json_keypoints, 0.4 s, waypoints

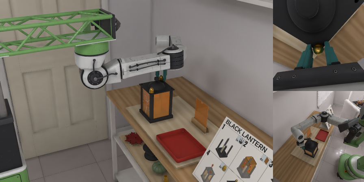R 830 258 215, 0 0 -100, -68 73 0, 33. Base. Camera -63 -1167 949, 41 80 -44, 89 -46 -1
{"arm": {"points": [829.6, 258.1, 334.8, 847.9, 238.6, 214.8, 811.5, 277.5, 214.7]}, "base": [0.0, 0.0, 0.000]}

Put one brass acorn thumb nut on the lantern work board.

{"arm": {"points": [829.9, 258.2, 335.2, 841.9, 234.3, 215.3, 818.0, 282.0, 215.2]}}
